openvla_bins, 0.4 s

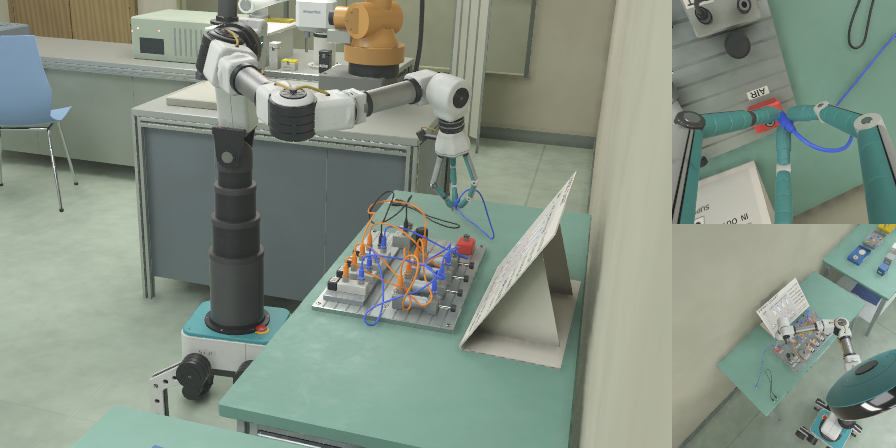R 291 -53 2000, 13 82 55, 89 -34 31, 10, tips 0 -12 198, 9 5 199, -11 6 199. Base. Camera 787, 3 -93 -36

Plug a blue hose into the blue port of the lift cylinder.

120 149 80 120 96 90 0 128 128 128 128 128 128 128 128 128 128 128 128
